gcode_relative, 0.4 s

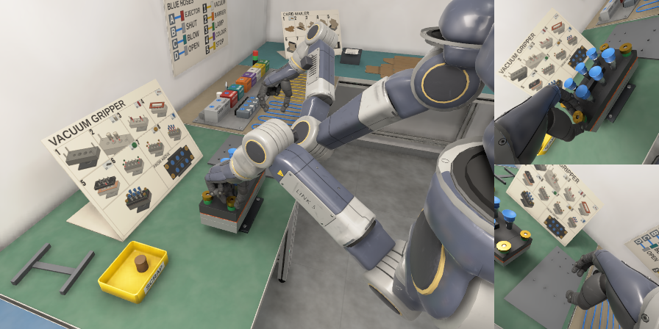R 468 -454 1003, 0 0 -100, 98 18 0, 37, tips 15 21 124, 24 73 125, 6 73 126, -10 41 66, -22 39 60. L 438 -80 934, 0 0 -100, -93 37 0, 18, tips 15 -30 124, 24 -62 125, 6 -63 125, -9 -41 57, -21 -40 52. Base. Camera 194 401 1411, 32 -75 -57, -92 -40 0

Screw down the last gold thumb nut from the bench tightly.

T1 G91 G1 X0.3 Y0.1 Z-0.1 A0.0 B0.0 C0.0 S37.0
T2 G91 G1 X0.1 Y-0.2 Z-0.3 A0.1 B-0.2 C-2.8 S3.1
T2 M100 (ring) -0.9 -0.7 -0.5
T2 M100 (little) -0.4 -1.0 -0.8
